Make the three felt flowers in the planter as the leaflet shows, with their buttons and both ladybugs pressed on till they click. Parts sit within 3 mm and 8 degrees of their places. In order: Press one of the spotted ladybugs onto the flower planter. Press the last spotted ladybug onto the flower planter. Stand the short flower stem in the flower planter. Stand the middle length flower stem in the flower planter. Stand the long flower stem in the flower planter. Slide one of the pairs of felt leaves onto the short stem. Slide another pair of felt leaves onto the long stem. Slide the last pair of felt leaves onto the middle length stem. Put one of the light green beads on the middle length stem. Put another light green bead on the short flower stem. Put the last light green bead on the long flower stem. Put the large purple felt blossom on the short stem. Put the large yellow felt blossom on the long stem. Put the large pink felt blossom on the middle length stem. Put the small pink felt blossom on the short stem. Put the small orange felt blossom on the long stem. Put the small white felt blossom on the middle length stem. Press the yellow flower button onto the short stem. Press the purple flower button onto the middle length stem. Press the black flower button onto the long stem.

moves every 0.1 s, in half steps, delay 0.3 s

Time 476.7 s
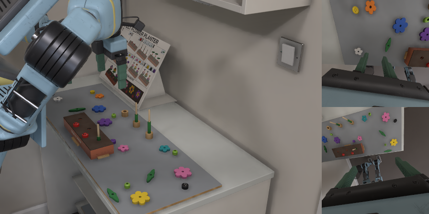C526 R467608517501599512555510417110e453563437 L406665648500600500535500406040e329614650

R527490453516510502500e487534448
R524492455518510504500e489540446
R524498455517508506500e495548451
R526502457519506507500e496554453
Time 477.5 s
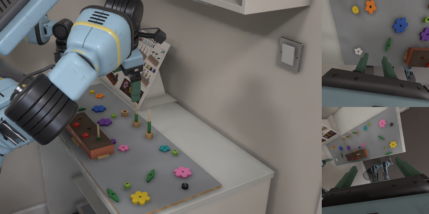C526 R479604498498593538542535416110e449580414 L406665648500600500535500406040e329614650

R514518488519494509500
R511520495519492509500e522568489
R507520505519488507500
R506522515517486506500e530560504
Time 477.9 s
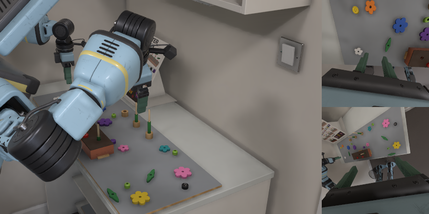C526 R483608492492586551541549423110e451594407 L406665648500600500535500406040e329614650

R503520523515484506500e538560515
R500516530514482504500e539556522
R495514538514478504500
R490512543512476502500e543540536
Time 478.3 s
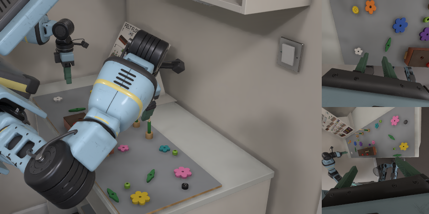C526 R485612494482577561544562435110e457608406 L406665648500600500535500406040e329614650

R487506549510476499500
R487504553506476499500
R486506559502476498500e552522562
R489510567498480500500
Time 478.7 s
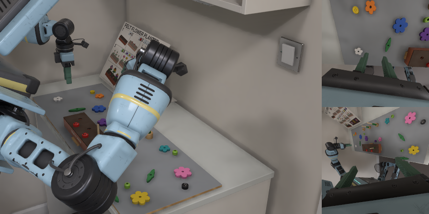C526 R483615503470571564553568450110e466619412 L406665648500600500535500406040e329614650

R491514578494482501500e540474560
R496522584486488502500e536462561
R500530585479494503500e536464574
R499532583476498501500e535474584
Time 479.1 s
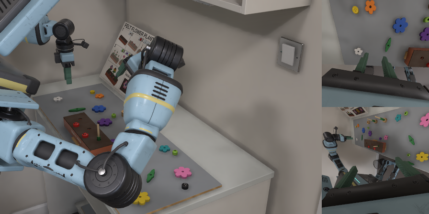C526 R480616516460570559561568460110e477626426 L406665647500600500535500406040e329615650

R497532578474500496500e530474587
R496530572473500492500e523468584
R495528566473502488500e515464579 Le500496502
R494524560476504487500e508460574
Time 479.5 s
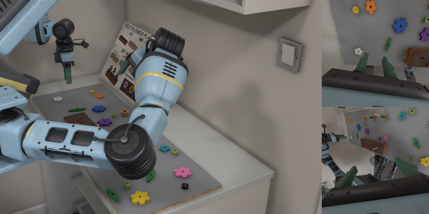C526 R480622534457578545562562452110e485620443 L406665648500600500535500406040e329614650

R495524554476504485500e503458569
R497518548476506483500
R500514540478506481500e494458560
R503512535481506479500
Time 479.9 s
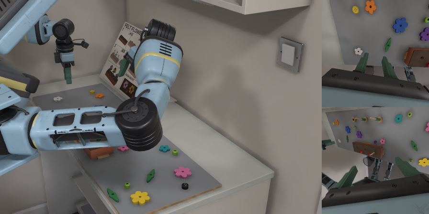C526 R479629548464589529566546440110e489612460 L406665648500600500535500406040e329614650

R504510529483506479500e487458547
R505508525482506481500
R507504521486506482500e487464539
R505504519488506482500
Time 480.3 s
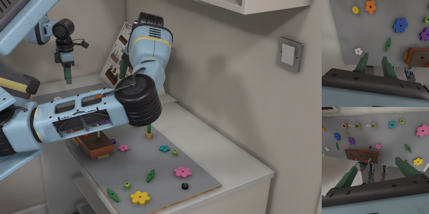C526 R479632556479597514568525431110e488603474 L406665648500600500535500406040e329614650

R506500515490506484500e486472526
R505502511492504487500
R505498509493504489500
R505498507495502491500e492486513
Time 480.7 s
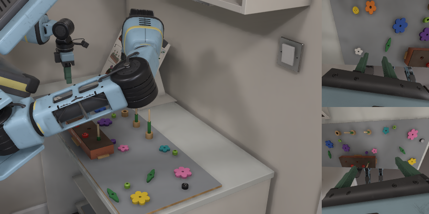C526 R480633561492600505567509426110e485596482 L406665648500600500535500406040e329614650

R504498503497502495500
hold
R500502500
hold
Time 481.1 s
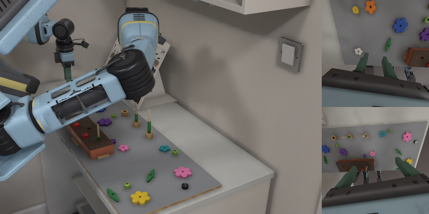C526 R482632563500600500566501425110e483592487 L406665648500600500535500406040e329614650

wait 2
R499504508500500498460
R499510520500500498460
R497520536500500500460
R497530550500500500460
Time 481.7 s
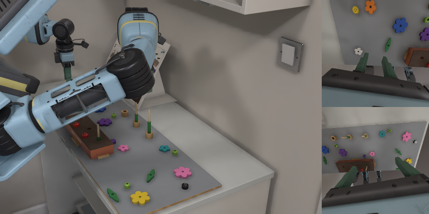C526 R482633563500600500565500424110e483592487 L406665648500600500535500406040e329614650

R494536562500500500460
R490540571
R492540576
R494542576e472518571
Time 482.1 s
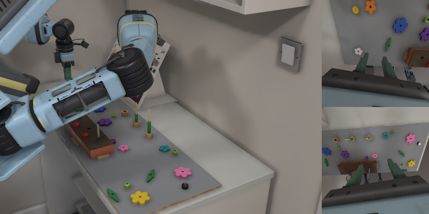C526 R481637570500600500565500424061e482593494 L406665648500600500535500406040e329614650

R494542576
R492542576
R492548570
R495552562
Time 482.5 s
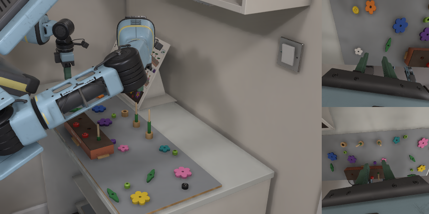C526 R479645586500600499565500424036e477598509 L406665648500600500535500406040e329614650

R500556546
R500558530
R502544514
R501528504
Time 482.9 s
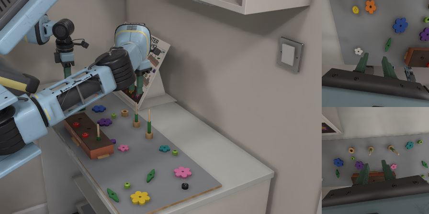C526 R478656601500600499565500424036e468605525 L406665648500600500535500406040e329614650

hold
R500504500
hold
hold
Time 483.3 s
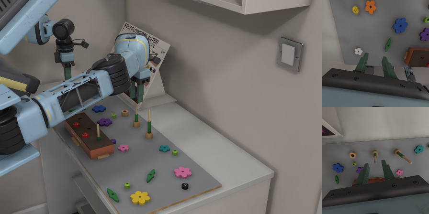C526 R478665605500600500565500424036e466610529 L406665648500600500535500406040e329614650

hold
R500508500
R500518500
R500534502
R500544502
R500548500
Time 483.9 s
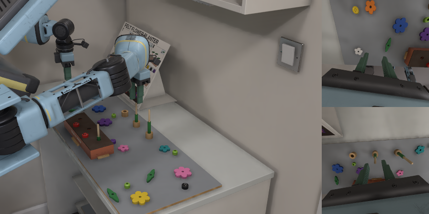C526 R478666605500600500565500424036e466611529 L406665648500600500535500406040e329614650

R498546498
R498538498
R500532500
R502524500
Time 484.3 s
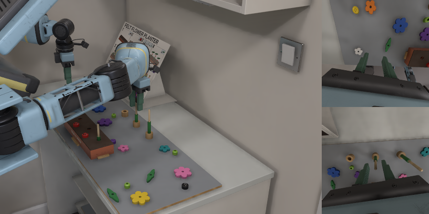C526 R478675605500600500565500424036e466616529 L406665648500600500535500406040e329614650

R500518500
R500514500
R500510500
hold
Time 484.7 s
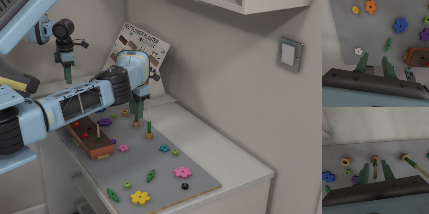C526 R478682605500600500565500424036e467619529 L406665648500600500535500406040e329614650

hold
R500500500
hold
R500500500500500500464
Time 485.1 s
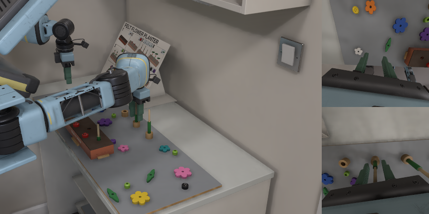C526 R478684605500600500565500424036e467620529 L406665648500600500535500406040e329614650

hold
hold
hold
hold
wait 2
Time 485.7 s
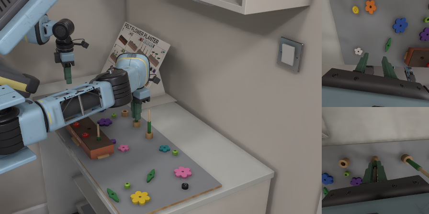C526 R478684605500600500565500424011e467620529 L406665648500600500535500406040e329614650

hold
R500494500
R500488500
R500480502
R500474502
R500462500
R498450500
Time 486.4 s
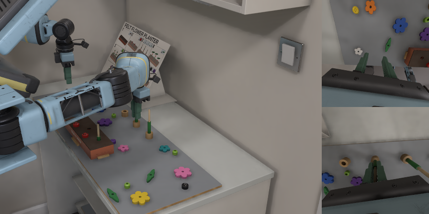C526 R478683605500600500565500424011e467620529 L406665648500600500535500406040e329614650

R486432498
R468426498
R440442494e502454488 Le500500502
R417468490
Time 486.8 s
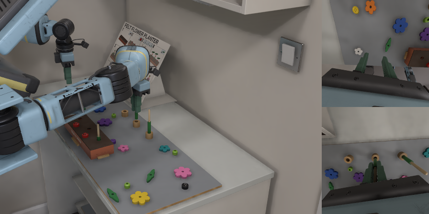C526 R478675605500600500565500424011e467616529 L406665648500600500535500406040e329614650

R407488487
R401496488
R398498490
R398502490
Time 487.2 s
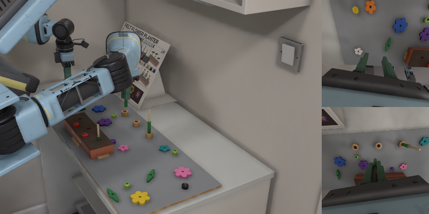C526 R466663604501600500565500424011e467607527 L406665648500600500535500406040e329614650

R403502489e482484512
R407502489
R422510491
R443520492
